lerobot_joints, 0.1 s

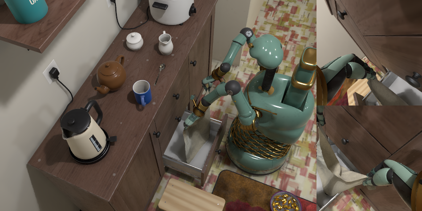R joints 134 21 59 122 83 48 -82, 362 -7 492, -10 16 -98, 98 18 -8, 0, tips 12 34 106, 17 41 105, 2 39 106. L joints 155 -8 3 126 102 36 -23, 391 258 483, 27 4 -96, -21 -97 -10, 0, tips 12 -36 106, 19 -39 104, 3 -42 107. Torso joints 179. Camera 16 1059 2068, 30 -46 -84, -90 -42 -10
{"right_j1.pos": 134.4, "right_j2.pos": 21.0, "right_j3.pos": 58.5, "right_j4.pos": 122.3, "right_j5.pos": 83.1, "right_j6.pos": 47.8, "right_j7.pos": -82.3, "right_grip.pos": 0, "right_thumb_x.pos": 11.6, "right_thumb_y.pos": 33.8, "right_thumb_z.pos": 105.9, "right_index_x.pos": 17.3, "right_index_y.pos": 40.5, "right_index_z.pos": 104.9, "right_middle_x.pos": 2.5, "right_middle_y.pos": 39.2, "right_middle_z.pos": 106.3, "left_j1.pos": 155.5, "left_j2.pos": -7.9, "left_j3.pos": 2.8, "left_j4.pos": 126.1, "left_j5.pos": 102.2, "left_j6.pos": 36.0, "left_j7.pos": -22.5, "left_grip.pos": 0, "left_thumb_x.pos": 11.5, "left_thumb_y.pos": -35.8, "left_thumb_z.pos": 105.5, "left_index_x.pos": 18.7, "left_index_y.pos": -38.8, "left_index_z.pos": 104.4, "left_middle_x.pos": 3.4, "left_middle_y.pos": -42.4, "left_middle_z.pos": 107.5, "t1.pos": 179.0}

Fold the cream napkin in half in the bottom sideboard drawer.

{"right_j1.pos": 135.3, "right_j2.pos": 22.2, "right_j3.pos": 58.6, "right_j4.pos": 122.6, "right_j5.pos": 83.6, "right_j6.pos": 48.0, "right_j7.pos": -82.8, "right_grip.pos": 0, "right_thumb_x.pos": 13.8, "right_thumb_y.pos": 48.9, "right_thumb_z.pos": 101.2, "right_index_x.pos": 16.5, "right_index_y.pos": 31.6, "right_index_z.pos": 101.4, "right_middle_x.pos": 3.6, "right_middle_y.pos": 34.0, "right_middle_z.pos": 103.6, "left_j1.pos": 157.0, "left_j2.pos": -6.4, "left_j3.pos": 4.8, "left_j4.pos": 125.7, "left_j5.pos": 107.2, "left_j6.pos": 39.1, "left_j7.pos": -26.1, "left_grip.pos": 0, "left_thumb_x.pos": 14.0, "left_thumb_y.pos": -50.0, "left_thumb_z.pos": 101.1, "left_index_x.pos": 16.7, "left_index_y.pos": -31.4, "left_index_z.pos": 101.6, "left_middle_x.pos": 4.2, "left_middle_y.pos": -34.9, "left_middle_z.pos": 103.8, "t1.pos": 179.0}
